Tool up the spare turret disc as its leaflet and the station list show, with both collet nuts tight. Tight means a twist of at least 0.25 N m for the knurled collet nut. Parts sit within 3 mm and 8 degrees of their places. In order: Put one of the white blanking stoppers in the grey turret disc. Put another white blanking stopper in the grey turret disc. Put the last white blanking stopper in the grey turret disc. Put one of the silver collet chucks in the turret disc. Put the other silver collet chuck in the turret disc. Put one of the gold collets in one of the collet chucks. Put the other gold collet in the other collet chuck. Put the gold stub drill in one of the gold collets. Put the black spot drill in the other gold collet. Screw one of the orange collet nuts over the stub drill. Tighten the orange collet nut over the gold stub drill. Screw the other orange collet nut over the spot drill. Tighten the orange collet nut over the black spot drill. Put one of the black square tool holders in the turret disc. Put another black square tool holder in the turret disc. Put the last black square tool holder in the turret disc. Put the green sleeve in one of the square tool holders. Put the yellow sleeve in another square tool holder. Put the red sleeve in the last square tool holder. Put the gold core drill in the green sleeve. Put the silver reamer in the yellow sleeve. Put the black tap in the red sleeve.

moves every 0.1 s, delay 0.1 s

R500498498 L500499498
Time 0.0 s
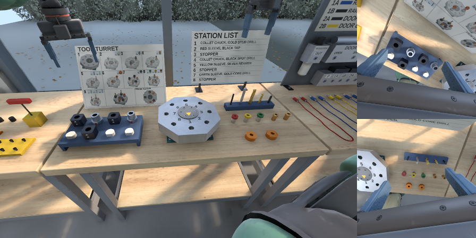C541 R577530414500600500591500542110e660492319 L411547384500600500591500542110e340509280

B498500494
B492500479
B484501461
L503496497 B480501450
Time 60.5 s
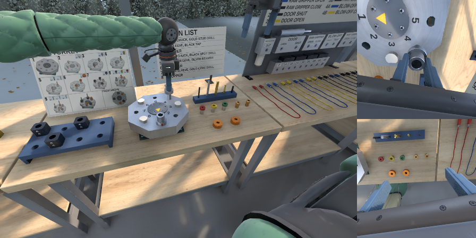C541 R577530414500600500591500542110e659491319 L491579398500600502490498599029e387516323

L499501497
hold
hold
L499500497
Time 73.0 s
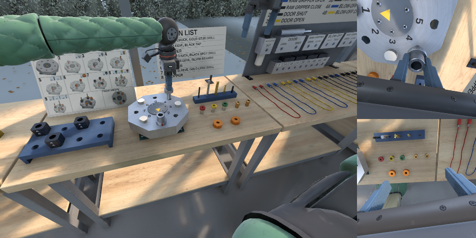C541 R577530414500600500591500542110e660491319 L491579398500600499476501597029e388518324

L499504498
L499504498
L500497499
hold
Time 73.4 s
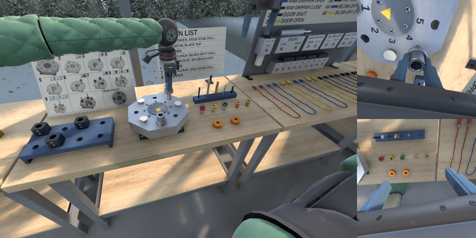C541 R577530414500600500591500542110e659491319 L490580399501600500475501597029e388518324

hold
L499498498
hold
hold
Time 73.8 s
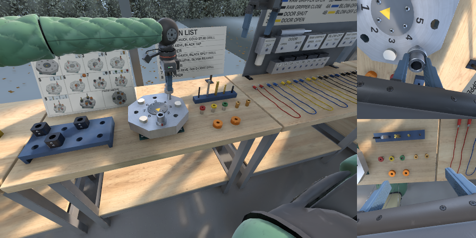C541 R577530413500600500591500542110e659491318 L491580398500600499475501597029e388518324

hold
hold
hold
L499498499501500500500
hold
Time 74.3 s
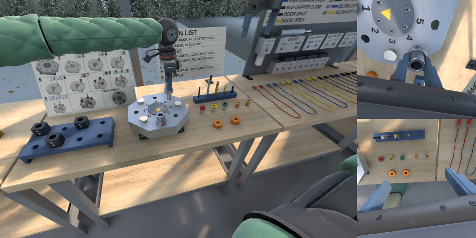C541 R577530414500600500591500542110e660491319 L491580398500600499475501597029e388518324

L499500499
L499502498
L499504498
L499498499
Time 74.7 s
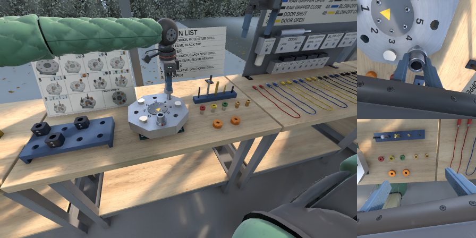C541 R577530414500600500591500542110e659491319 L490580399500600500475500597029e387518324

hold
hold
L500497498
hold
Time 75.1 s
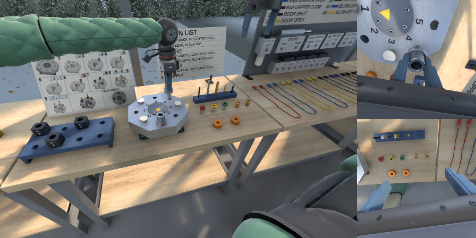C541 R577531414500600500591500542110e659491319 L490580399500600499475501597029e388518324

hold
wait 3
L500498499501499500500
hold
L500500499
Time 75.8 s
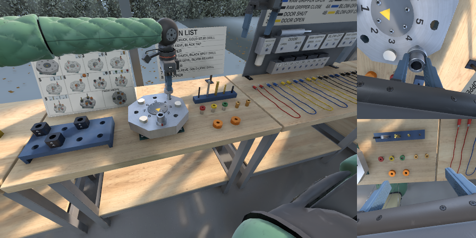C541 R577530414500600500591500542110e660491319 L490580398500600500475500597029e387518324

L500502499
L500504499
L500498499
hold
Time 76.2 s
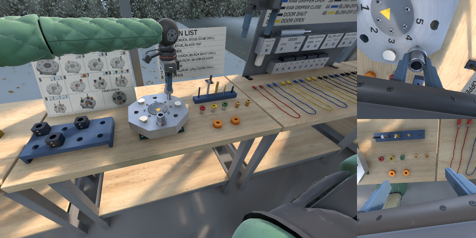C541 R577530414500600500591500542110e659491319 L490580399500600500474500597029e388518325

hold
L499497498
hold
hold
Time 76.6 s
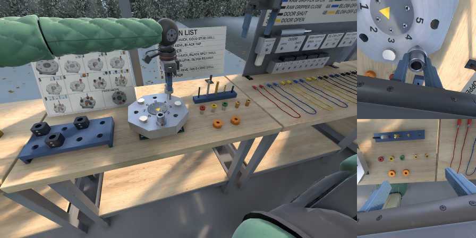C541 R577531414500600500591500542110e659491319 L491580399500600500474500597029e387519324

hold
L499499498
L499500498
L499501498
hold
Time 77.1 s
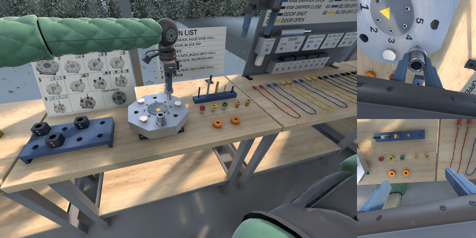C541 R577530414500600500591500542110e659491319 L490580399501600501474499597029e387519324

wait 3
L498501498
L498501499
L499500498
L500499497
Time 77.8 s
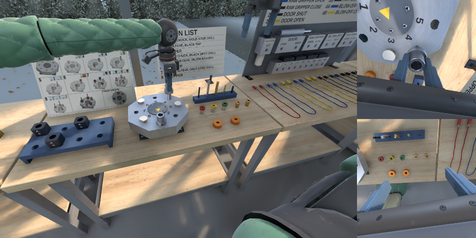C541 R577530414500600500591500542110e659491319 L490581399501600501474499597029e387519324

L500498497
L500499498
L500500498500500500500
L500501498
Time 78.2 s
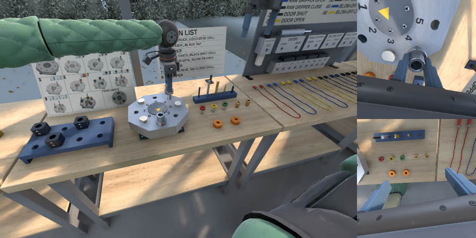C541 R577530413500600500591500542110e660491318 L491581398500600501474499597029e387519324

L500500499501500499500
L500500499
L500500499501500500500
L500501499
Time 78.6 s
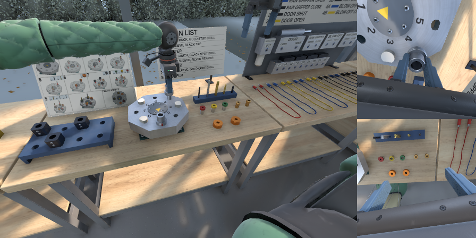C541 R577530414500600500591500542110e660491319 L491583399501600502474498597029e387520324

L500501500
L499502500
hold
L499502499500500500500
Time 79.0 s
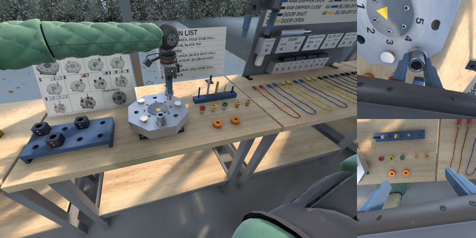C541 R577530414500600500591500542110e660491319 L491583399500600502475498597029e387520325

hold
L499500498499500500500
L499498498
L499499498
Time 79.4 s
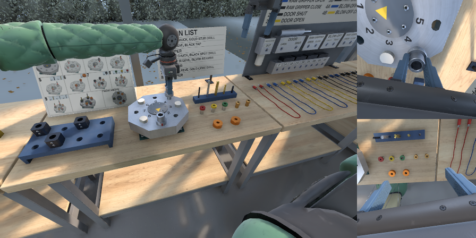C541 R577531414500600500591500542110e659491319 L491584399500600501475499597029e387521325

L500499498
L500500498
L500501498
hold
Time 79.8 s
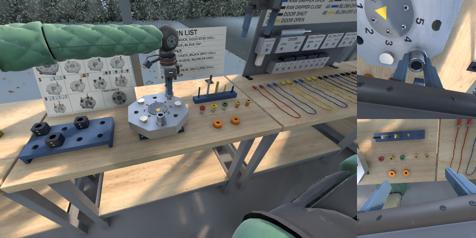C541 R577530413500600500591500542110e660491319 L491585399500600501474499597029e387521325

L499501499
L499501499
hold
L500499499501500500500
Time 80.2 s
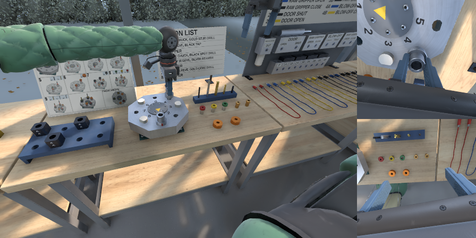C541 R577530414500600500591500542110e660491319 L491586399500600500475500597029e387522325

L500500499
L500501499
L500502499
L500502499500500500500
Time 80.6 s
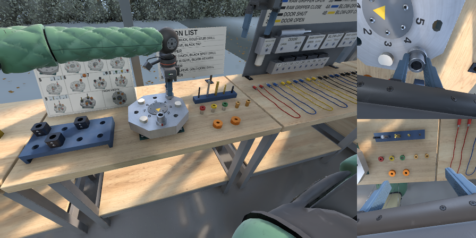C541 R577530414500600500591500542110e660491319 L491587399500600501474499597029e387522325

L500502499
hold
L499499498500500500500
L499499498
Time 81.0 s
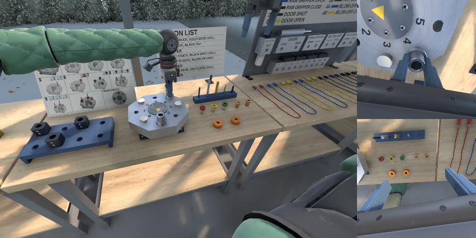C541 R577530414500600500591500542110e660491319 L491588399500600500474500597029e387523325

L499500498499500500500
hold
L500499498
L500499498
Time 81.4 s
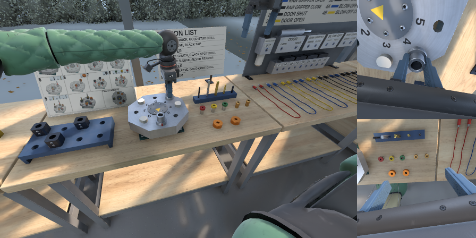C541 R577530414500600500591500542110e660491319 L490589399500600499474501597029e387524325

L500500498500500499500
L500501499501500499500
hold
L499500499501500500500
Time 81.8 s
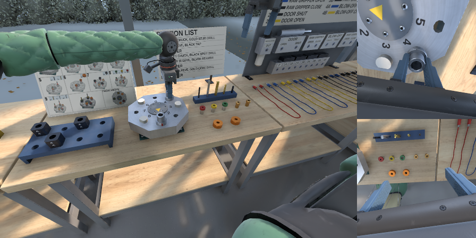C541 R577530413500600500591500542110e660491319 L491589399501600500474500597029e387524325

hold
L499501499501500501500
L499502499500500501500
hold
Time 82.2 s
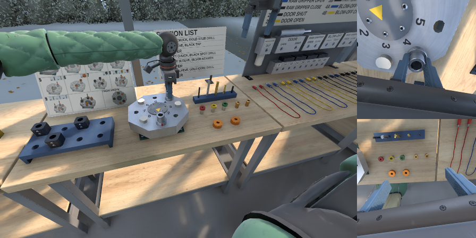C541 R577531414500600500591500542110e659491319 L490589399500600501475500597029e387524326

L499502499500500500500
L500501499
L500501499499500500500
L500497499500500500500
hold
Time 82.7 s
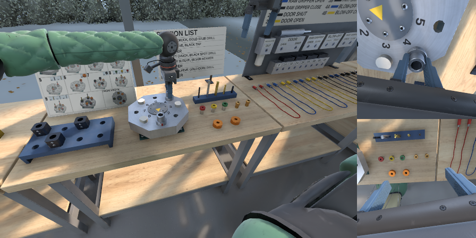C541 R577530414500600500591500542110e659491319 L491590399500600500475500597029e387525326

hold
hold
hold
R500513496500501500460 L499498499501500500510
R500529493500502500460 L499497499
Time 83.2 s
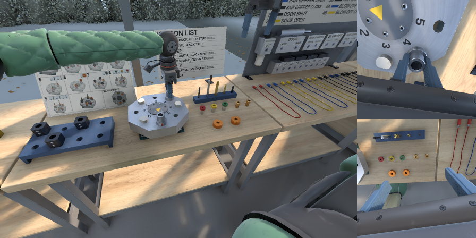C541 R577530414500600500591500542110e660491319 L491589399500600500475500597029e387524326

R502544492500502500460
R502551491501502500460 L500495499
R501555491501503500460 L500487498
R500556491500503500469 L496477497500502500519
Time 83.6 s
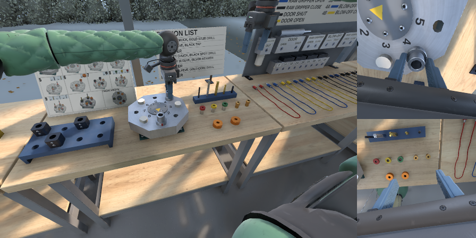C541 R577547411500600500592500540070e664501319 L490589399500600500475500597039e387524325

R500554491500502500500 L481474490500509500500
R501555492500502500500 L463478483500518500500e471497484
R500555492500502500500 L451486478500524500500e460502478
R500554493500502500500 L447493476500526500500e458507476
